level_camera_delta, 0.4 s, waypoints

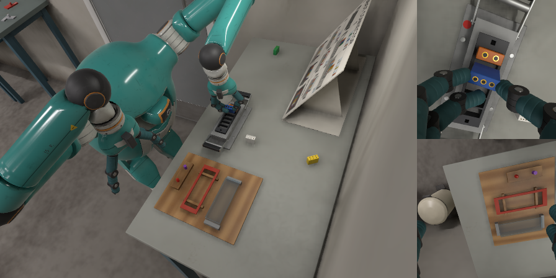R -251 533 356, 0 100 0, 59 0 81, 126, tips 0 -75 146, 12 74 147, -12 74 147. L -40 712 670, 11 99 10, 98 -9 -20, 17, tips 0 18 144, 12 -24 147, -12 -8 142. Base. Camera 793, -12 79 60, 99 15 0

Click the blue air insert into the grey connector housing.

R500500500 L501510502500500499485t500488496i500521493m500501500
